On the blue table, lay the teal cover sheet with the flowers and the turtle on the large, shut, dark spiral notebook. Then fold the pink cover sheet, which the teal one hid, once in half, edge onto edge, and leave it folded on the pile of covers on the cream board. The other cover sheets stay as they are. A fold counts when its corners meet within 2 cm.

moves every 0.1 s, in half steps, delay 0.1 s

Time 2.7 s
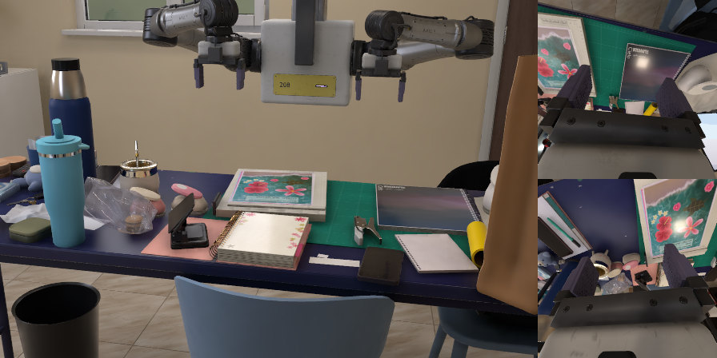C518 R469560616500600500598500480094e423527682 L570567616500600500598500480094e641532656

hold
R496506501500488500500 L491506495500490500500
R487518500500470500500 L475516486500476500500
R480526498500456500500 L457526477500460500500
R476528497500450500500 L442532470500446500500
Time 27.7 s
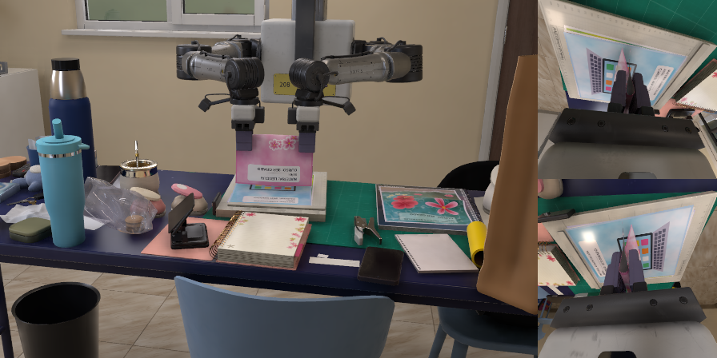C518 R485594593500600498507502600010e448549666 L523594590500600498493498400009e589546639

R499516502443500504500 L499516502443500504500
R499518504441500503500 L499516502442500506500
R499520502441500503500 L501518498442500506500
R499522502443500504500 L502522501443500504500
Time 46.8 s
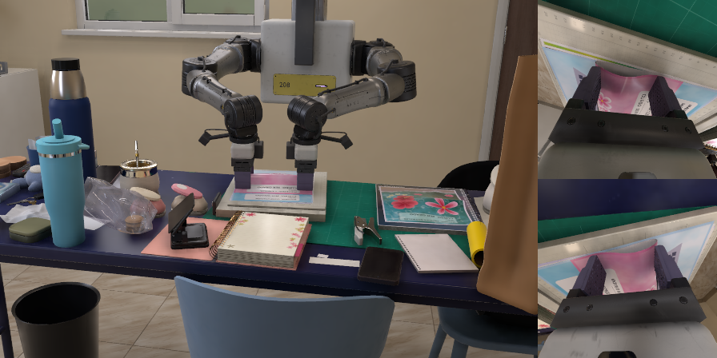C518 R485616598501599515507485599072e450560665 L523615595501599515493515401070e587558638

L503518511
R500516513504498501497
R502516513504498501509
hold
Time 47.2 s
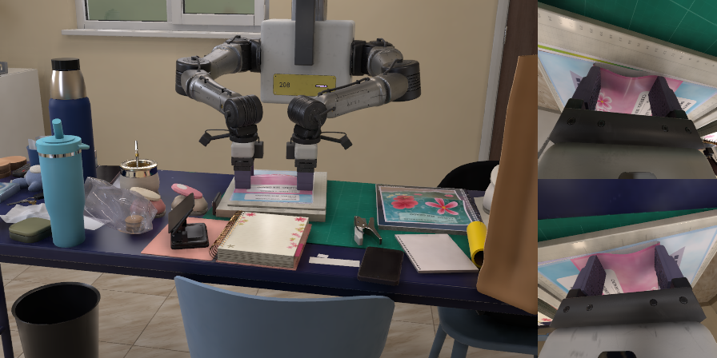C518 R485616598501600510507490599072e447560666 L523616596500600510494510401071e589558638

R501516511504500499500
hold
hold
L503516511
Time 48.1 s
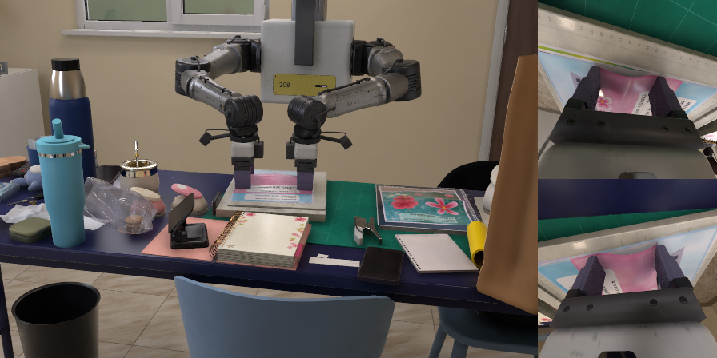C518 R485616599501600509507491599076e447560666 L523616596500600508494508401071e589557638

R501516511 L504516514502502499500
R500516513502498501500 L503516511
L503516511502500499500
hold
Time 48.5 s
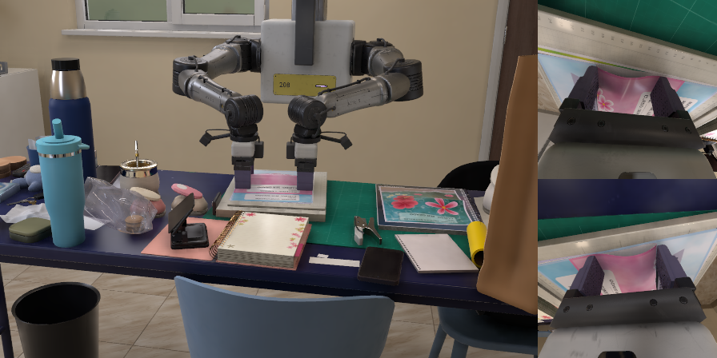C518 R485617599501600506507494600077e445560667 L523616596500600507493507400077e590557638

hold
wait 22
R502514509 L502514507
R501512504 L503514503
R501512498 L503512497
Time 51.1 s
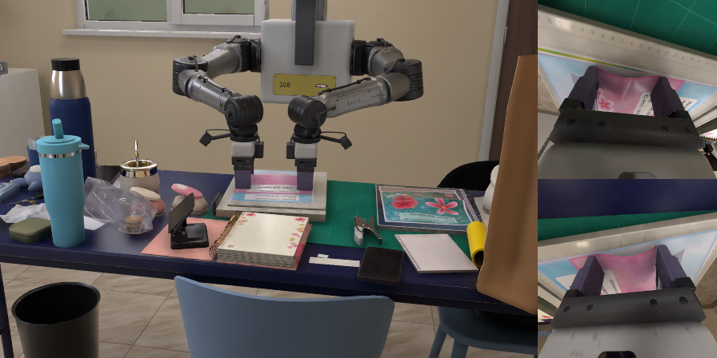C518 R485617599501600506507494600077e445560667 L523616596500600506493506400077e590557638

R500510492 L502510492
R501508490 L501510488
R501508490 L501508488
R499508496
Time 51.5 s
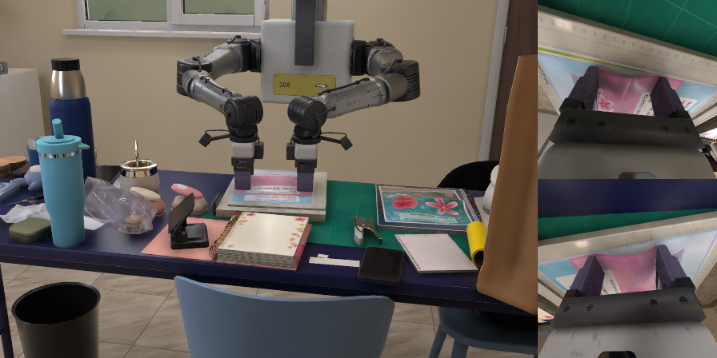C518 R485616597501600507507493600077e447560666 L523616594500600507493507400077e588558638

hold
hold
R497486503499514502493 L502504501504500499506
R494466505496528501490 L502498501504500499511
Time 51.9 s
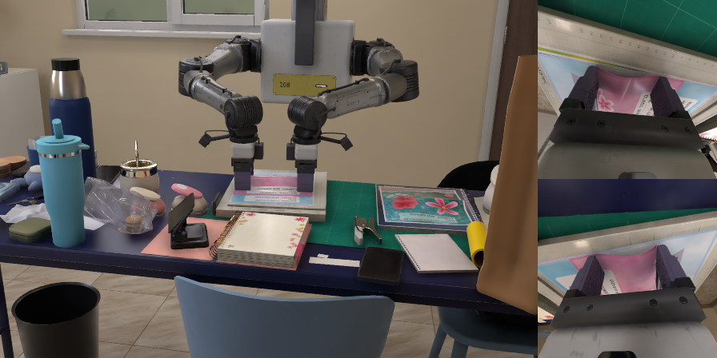C518 R485616596501600507508493599077e449560666 L523616593500600507493507401077e588558638

R496448507494546498478e471466506 L501496502
R501446511498562493463e468468509 L501496502e502492501
R513460514509572482500e477486508 L501498504
R518480516519576472463 L500498506
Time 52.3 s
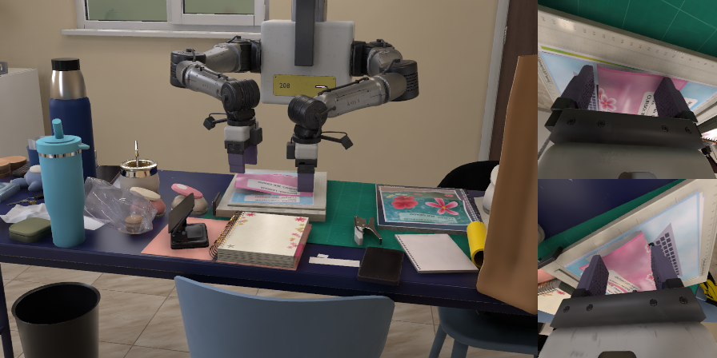C518 R485606598506600503545494589059e443555667 L523615594500600508493508401088e588557638

R525494516522578467500
R527494516522580467467
R527496514522580467500e463524518
R526498510522580467473e460522522 L500502500
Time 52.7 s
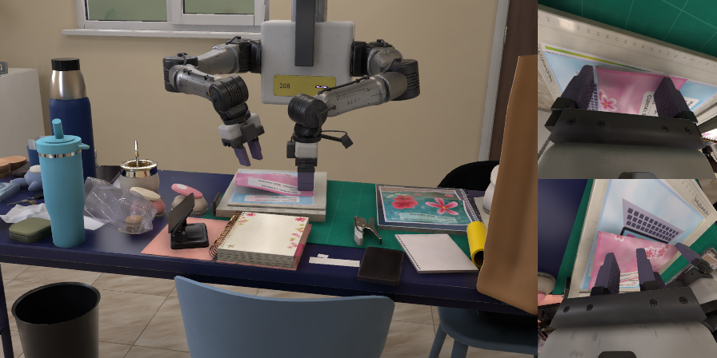C518 R491603602537593507584464540018e436559671 L523615595500600509493509401088e588557638

R527504508522576469500e462524522
R529510507518566474500e469528520
R530524505511538484500e489526509
R531536501504512493500e509522498
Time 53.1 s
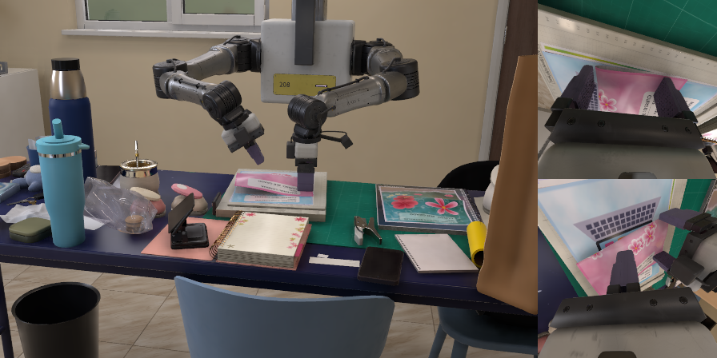C518 R496605603553585497584447496000e430563674 L523616595500600509493509401088e588557638

R526534497
R518528497
R508526500
R502524501
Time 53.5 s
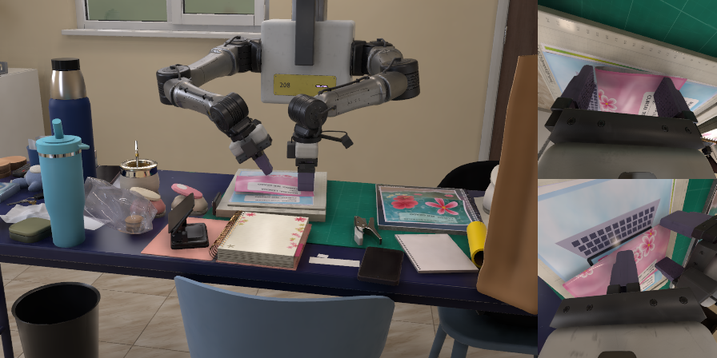C518 R501612602555584497583445494000e432567673 L523615595501600509493509401088e588557638

R498522499
R500520500
R499520502
R499520502
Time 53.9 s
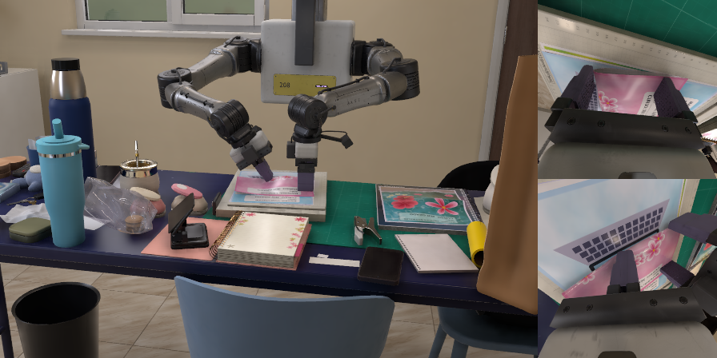C518 R501616602555584497583445494000e433569673 L523615594501600509493509401088e588557638

R499518502
R499516504
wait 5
L501502504
hold
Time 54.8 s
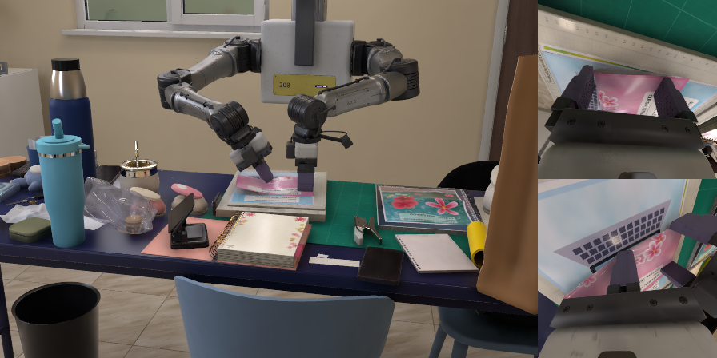C518 R501616602555583497583445495000e433570673 L523615594501600509493509401088e588557638

hold
hold
L499500502
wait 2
L503482503494494500503
L505464506489484501493
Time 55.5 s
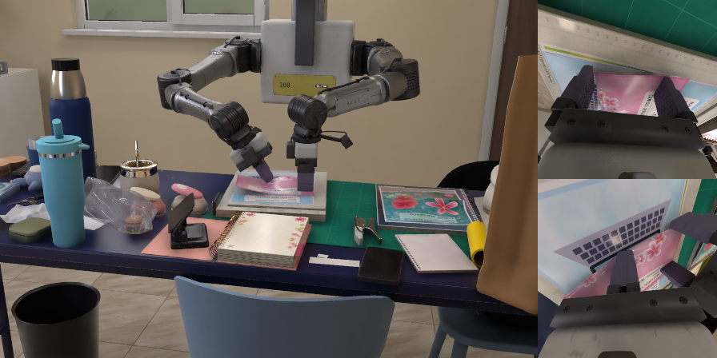C518 R501616602555583497583445495000e433570673 L523615595501600508494508401088e588557638

L501460511494468505500
L495468517503452511472
L491480518514438517500e529496500
L491488516523428521462e529504500
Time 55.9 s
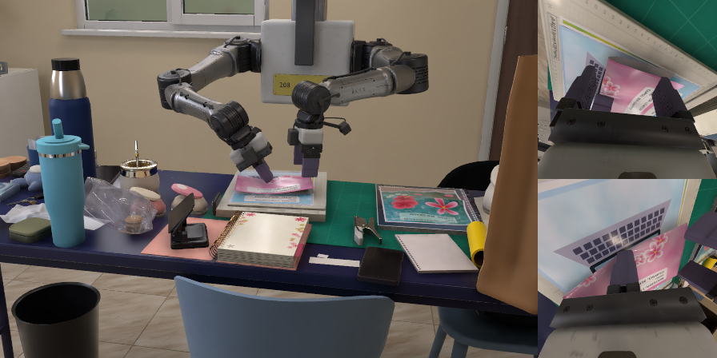C518 R501616602555583497583445495000e433570673 L522607597493600506522507403078e594553638

L489490518525426522500
L487492517525426522462
L485492516524424524500
L485494514524424524463
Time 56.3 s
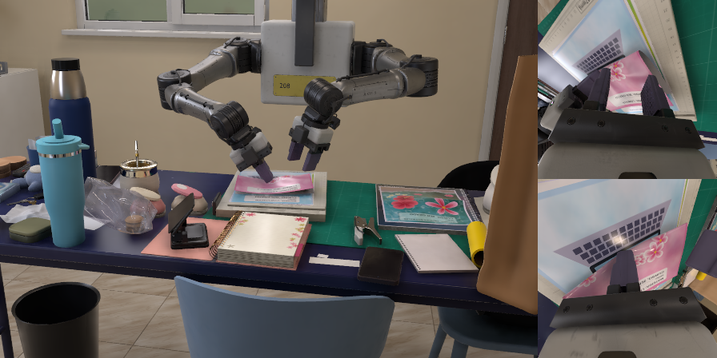C518 R501616602555583497583445495000e433570673 L520605600471595513567530432042e600555639

L488496513524426524500e542512506
L484498512523428521472e538504507
L480508513520442518500
L471520512513462512500
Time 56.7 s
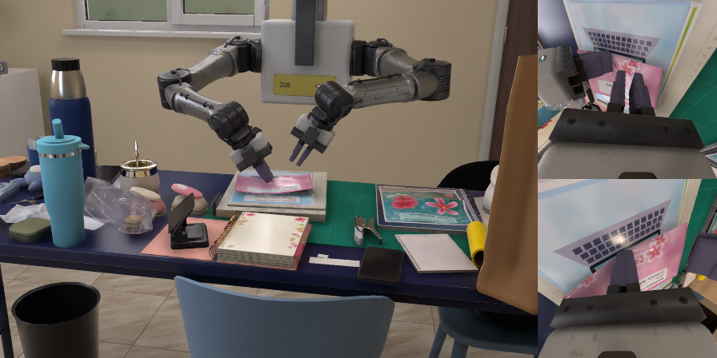C518 R501616602555583497583445495000e433570673 L516605603448585506584552485001e610558640

L470528510507480506500
L471534506
L478532504
L484526504
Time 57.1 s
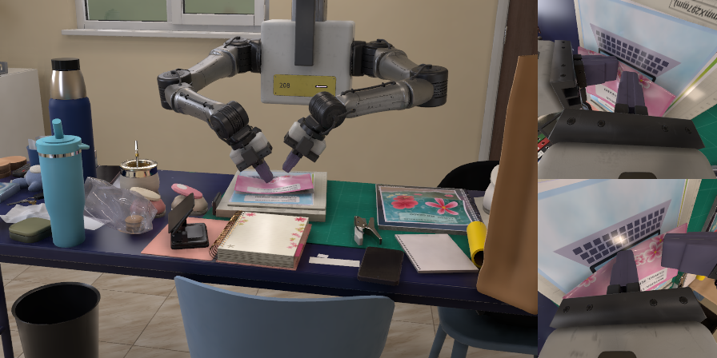C518 R501616602555583497583445495000e433570673 L510610604446584504584554494000e608561640

L489524503
L493528502
L497528503
R499514504 L499526504
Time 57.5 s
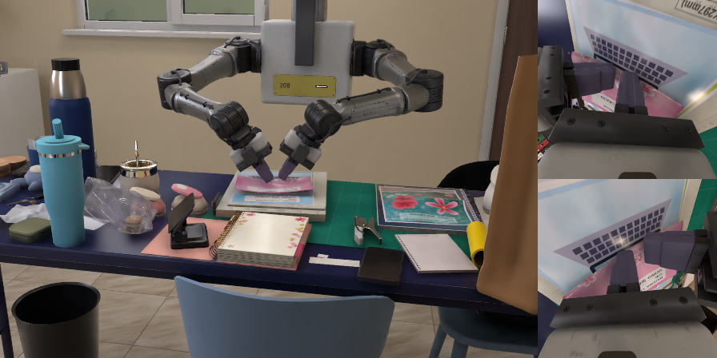C518 R501616602555583497583445495000e433570673 L508615604446584504584555494000e605564640

R501502504 L499518504
R500490506
R500490513
R499496516
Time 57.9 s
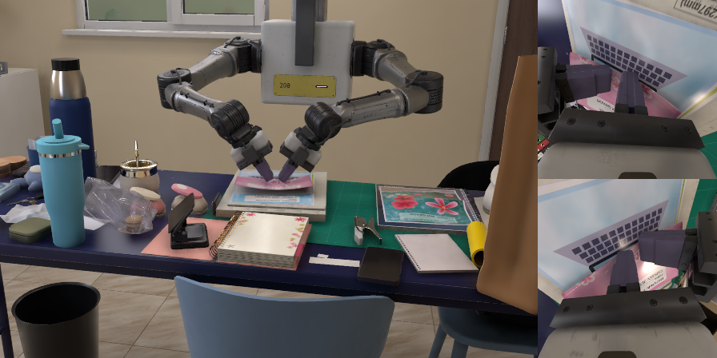C518 R501615603555584497583445494000e433570673 L508616604445584503583555494000e605565640

R500514513
R500526506e499504504
R494520505 L503518505
R490516505 L507518504
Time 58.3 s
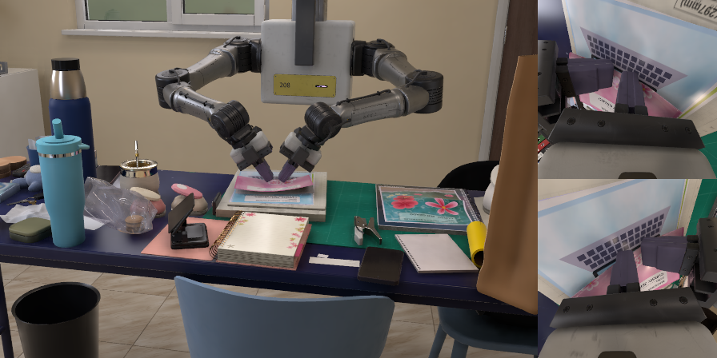C518 R501616604555583496583445495000e431570674 L508616604445584503583555494000e605565640

R484516506 L517518505
R473516507501502502500 L526518503
R462516508 L535518502
R460516507 L541518502
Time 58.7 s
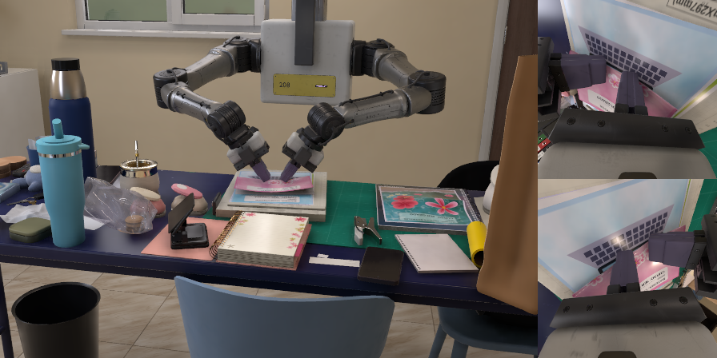C518 R499616604556583496583444495000e430570675 L510616604444583503583556494000e607566641

R458516509 L546518501e531500507
R460516509 L548518501e531498507
R458516508 L548518501e529498507
R458516508 L545518503e531502509
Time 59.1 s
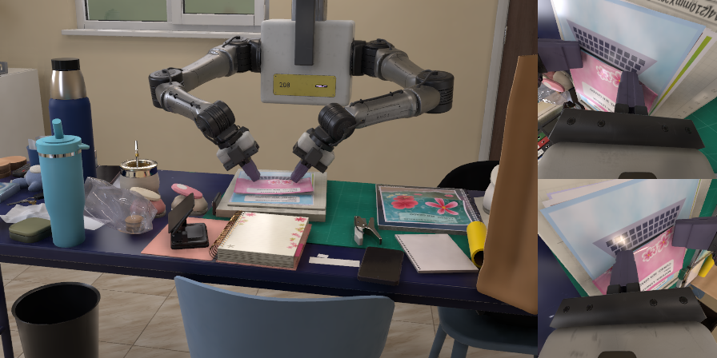C518 R492616605556583496583444495000e426570677 L517616603444583503582556494000e613565642

R460516509 L543518502e527502508
R464514508 L536516504e521500506
R474506509 L528508504e517496505
R483498508 L519500506e512494503
